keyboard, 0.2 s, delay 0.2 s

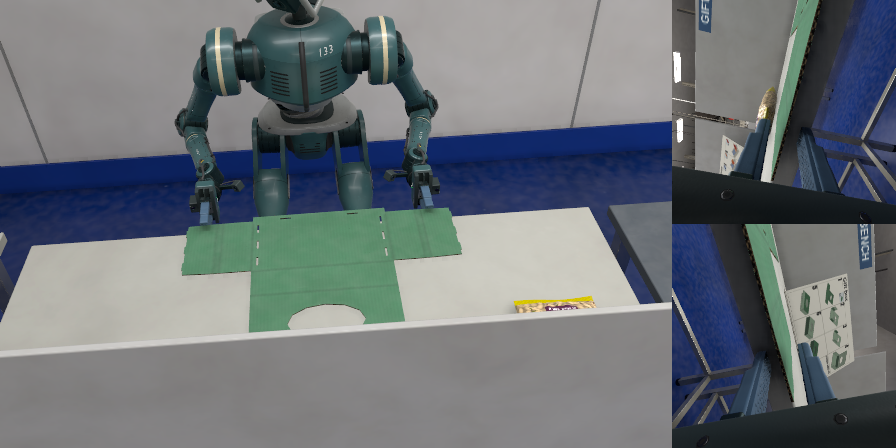R -376 1121 1284, 8 1 -100, 0 -100 -1, 29. L 189 1122 1324, 8 0 -100, 1 100 0, 28. Base. Camera 1123, -3 66 75, 100 4 0

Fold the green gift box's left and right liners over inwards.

-
